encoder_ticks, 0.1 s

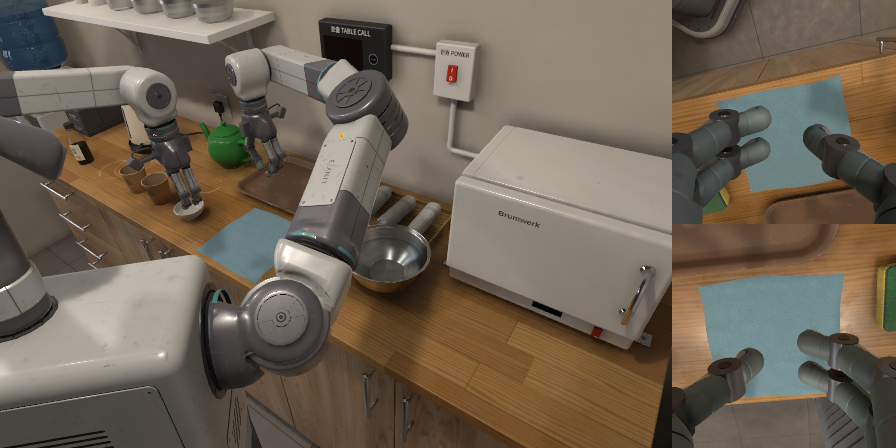R joints 126 32 -123 65 -62 86 -17, 654 -222 191, -1 0 -100, -73 -68 1, 22, tips 0 -22 144, 12 17 145, -12 17 145. L joints 139 5 -127 76 -41 76 80, 530 -52 216, 0 1 -100, 87 49 0, 20, tips 0 21 143, 12 -16 145, -12 -16 145. Torso joints 233. Camera -274 -305 727, 78 -6 -62, -14 -99 -8
3483,2410,653,2793,1348,3028,1854,22,0,-22,144,12,17,145,-12,17,145,3627,2100,601,2912,1578,2910,2964,20,0,21,143,12,-16,145,-12,-16,145,233

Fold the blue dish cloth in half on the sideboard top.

3446,2368,654,2721,1351,3017,1812,24,0,-24,145,12,23,146,-12,23,146,3580,2081,598,2901,1557,2875,3123,29,0,24,145,12,-23,147,-12,-23,147,233
